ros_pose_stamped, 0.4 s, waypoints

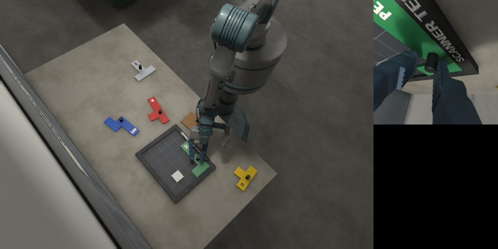R 530 249 36, 46 42 -78, -64 77 3, 26. Base. Camera 878 430 1103, -35 -29 -89, -74 67 7
pose: {position: {x: 0.5297, y: 0.2485, z: 0.0357}, orientation: {x: -0.316, y: 0.890, z: 0.126, w: 0.303}}
gripper: {position: 0.0256}
base: {forward: 0.0000, left: 0.0000, turn_left: 0.000}

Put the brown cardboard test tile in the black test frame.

pose: {position: {x: 0.5202, y: 0.2416, z: 0.0862}, orientation: {x: -0.332, y: 0.884, z: 0.132, w: 0.303}}
gripper: {position: 0.0406}
